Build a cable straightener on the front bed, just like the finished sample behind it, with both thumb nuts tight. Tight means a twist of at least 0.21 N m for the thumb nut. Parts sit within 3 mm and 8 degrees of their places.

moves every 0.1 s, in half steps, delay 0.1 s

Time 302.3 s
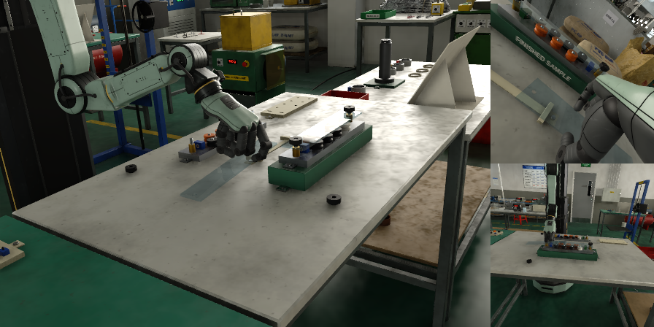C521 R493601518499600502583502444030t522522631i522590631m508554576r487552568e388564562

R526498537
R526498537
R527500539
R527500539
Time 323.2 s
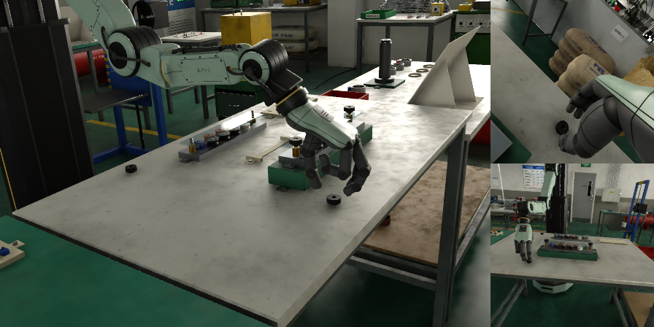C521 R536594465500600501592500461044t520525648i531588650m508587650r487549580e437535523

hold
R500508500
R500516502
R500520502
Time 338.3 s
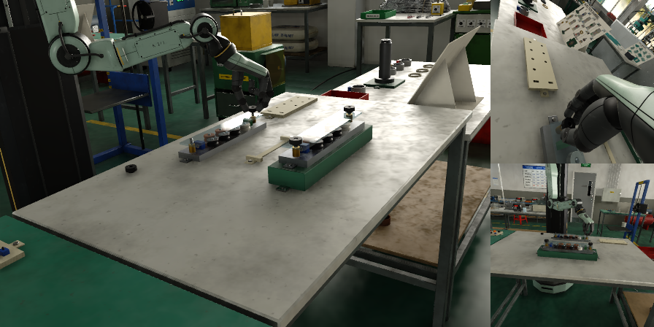C521 R499589594500600501597499523018t520536649i531574649m508572650r487551567e386540567

R500500500500502500500
R500500500500512500500
R500500500500522500500
R500500500500528500500t500511497
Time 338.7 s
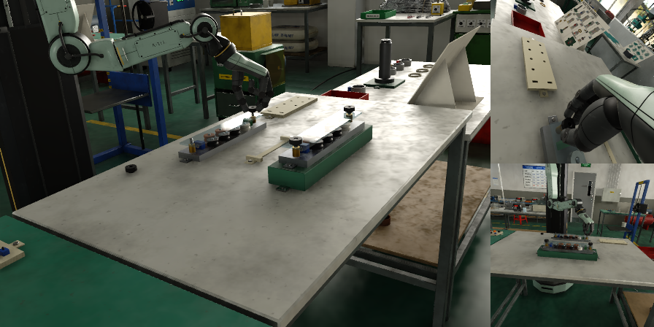C521 R499589594500600501598499519018t520535649i531574650m508572650r487551567e386540567

R498502500500534500500t500513496m499494497
R500502500498536500500t501515496i499494498
R500500500498536500500t501515496i499493498m499493497
R500500500500536500500
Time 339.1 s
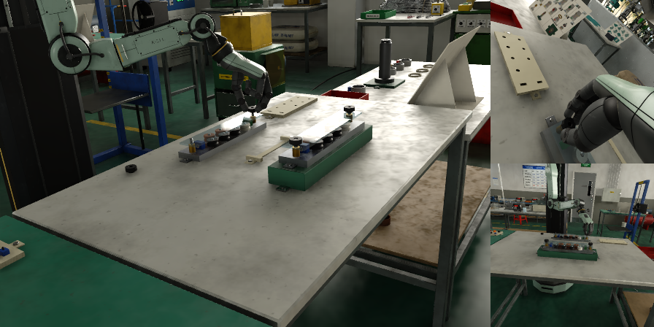C521 R499589594500600501600500494018t520536649i531574650m508572650r487551567e386540567

R500500500500536500500
R500500500500536500500
R500500500500536500500
R500500500500534500500
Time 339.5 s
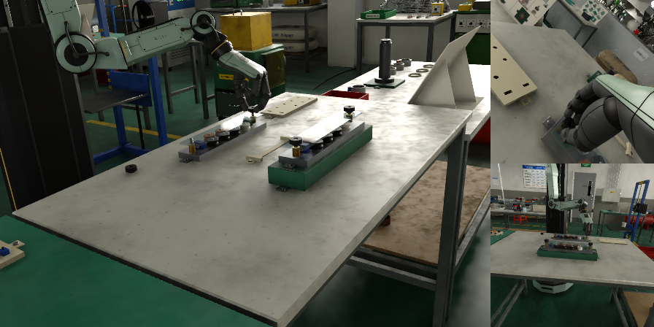C521 R499589594501600501594499466018t520536649i531574650m507572650r487551567e388539569

R502498500500534500500
R500500500498536502500
R500500500498536502500
R502500500500536500500
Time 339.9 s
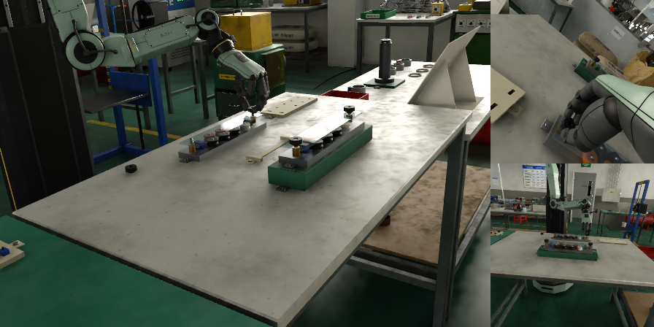C521 R499589593501600501581499441018t520536649i531574650m507571650r487551567e393539572

R500500500500536500500
R500500500500534502500
R500500498500534502500
R500500498500536500500
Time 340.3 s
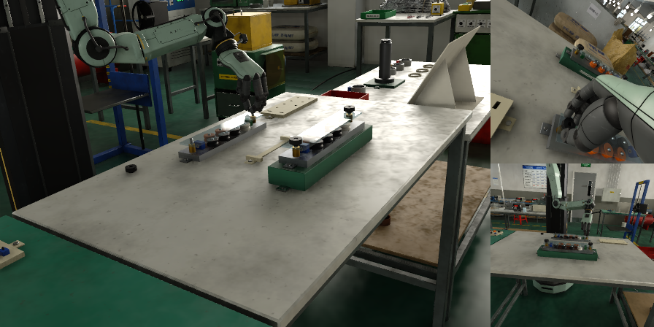C521 R499589593501600501562500421018t520536649i531574650m507571650r487551567e399537576

R500500500500536500500
R500500500498536502500
R500502500500536502500
R500502500500536500500
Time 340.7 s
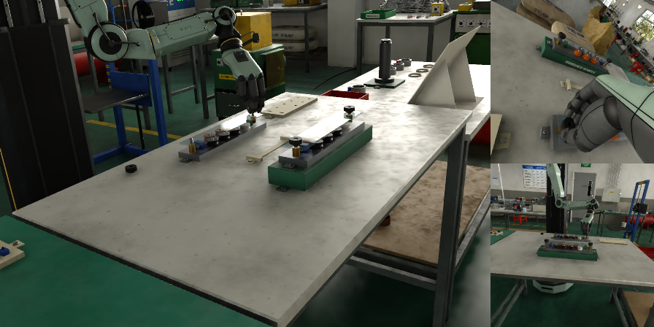C521 R499589593501600500537500407018t520536649i531574650m507571650r487551567e407535580

R500500500500534500500
R500500500500534502500
R500500500500536502500t500512496i499494498m500495498
R500500500500532502500t500510497i499496499m501497499
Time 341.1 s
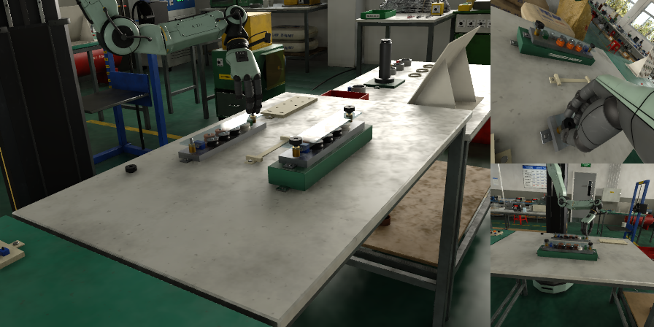C521 R499589593502600500510500401018t520536649i531574650m507571650r487551567e414532584

R500500500500524500500
R500500500500514500500
Rm500495498
hold
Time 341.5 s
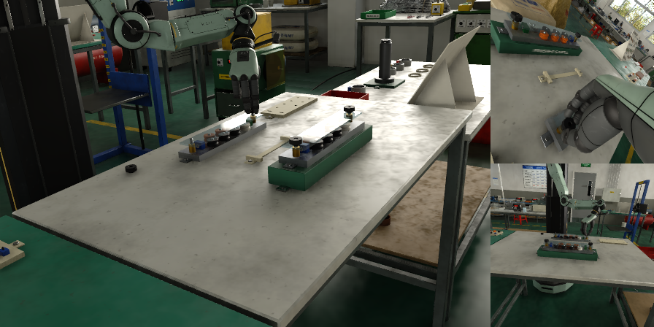C521 R499589593501600500491500400018t519535648i531574650m508572650r487551567e420529586

hold
Rt502511497i499495498
R500502498t502512497
R500504498m499494498
R502506498t502513497
Rt503514497i499494499
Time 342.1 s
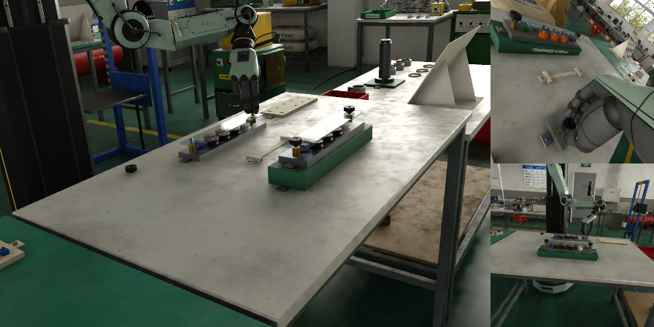C521 R499590593501600500491500400018t519535648i530574649m508572650r487551567e420529586

R500504498t503515496m500494498
Ri499494498
hold
Rt502512497i499495498m500496498
R500502500t501504499i500498500m500499499
R500500500t500499500i500500501m500501500
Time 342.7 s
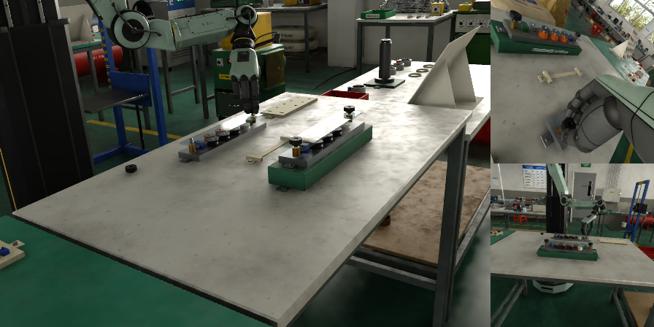C521 R499590593501600500491500400018t519535648i530574649m508571649r487551567e420529586

Ri500501500
R500500502500498500500t500499500m500501500
R500500502500484500500t500499500i500501500m500501500
R500498500500466500500t500497500i500503500m500503500
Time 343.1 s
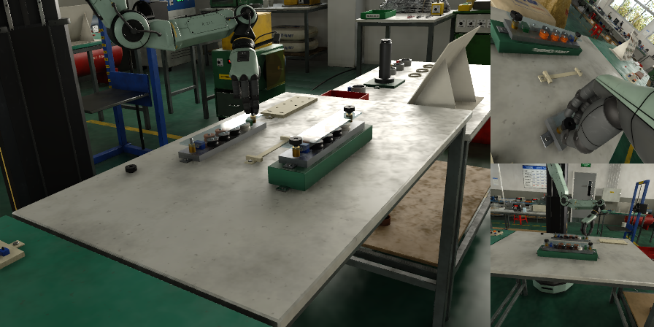C521 R499589593501600500494500400022t519534649i531576650m508573650r487551567e420529586

R500500500500448500500t500494500i500508500m500510500r500499503
R500500500500432500500t500492500i500509500m500515500r500497507
R498500500500426500500t500495500m500511500r500498509
R498500500500426498500t500499500m500504500
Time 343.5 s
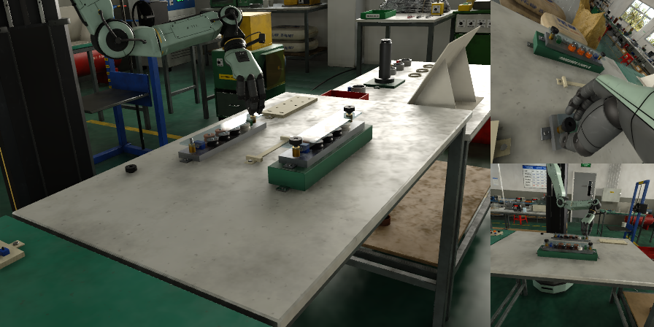C521 R499589593500600500537500407038t519527649i531584650m508585650r487549572e409534581

R500500500500426498500m500499500r500500505
R500500498502426498500
R500500498502430498500r500500502
R500502500500434498500r500500501
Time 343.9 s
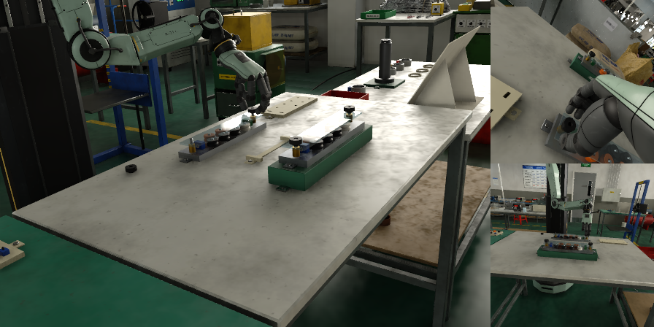C521 R499589594500600500581500442039t519527649i531585650m508586650r487549579e395538573

R500502500502438498500
R500500498502442500500
R500498500502444500500
R500500500502446498500
